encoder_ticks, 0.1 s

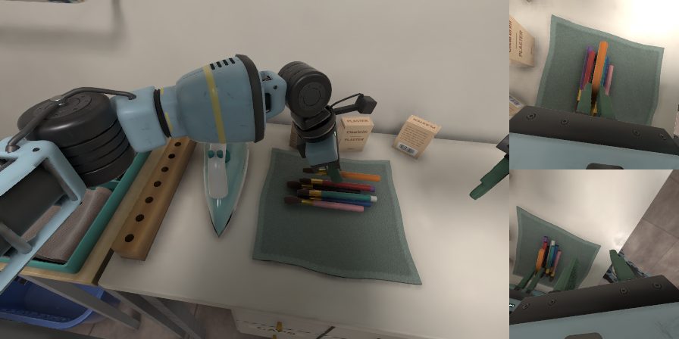R joints 138 62 -93 121 -75 97 -69, 420 -285 1011, 0 0 -100, -79 -62 0, 56. L joints 112 7 -85 73 94 -67 -27, 552 -105 895, 0 -47 -89, -100 0 0, 11. Torso joints 383. Base. Head 9 49. Camera 200 12 1283, 65 10 -75, 15 -99 0
3621,2756,986,3424,1195,3153,1264,56,3317,2123,1079,2878,3117,1291,1745,11,383,0,0,2048,2147,2601

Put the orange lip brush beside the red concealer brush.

3621,2756,986,3424,1195,3153,1265,56,3303,2122,1075,2874,3108,1301,1740,6,383,0,0,2048,2149,2601
